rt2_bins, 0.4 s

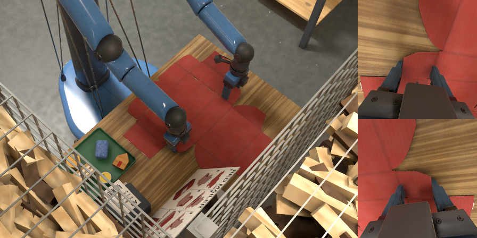R 610 -176 797, 0 13 -99, 1 -99 -13, 61. L 607 130 798, 0 -13 -99, 1 -99 13, 61. Base. Camera 1129 -846 2503, -30 38 -87, 74 67 4

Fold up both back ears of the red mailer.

0 128 141 157 141 128 127 94 127 114 155 116 128 129 92 128 128 128
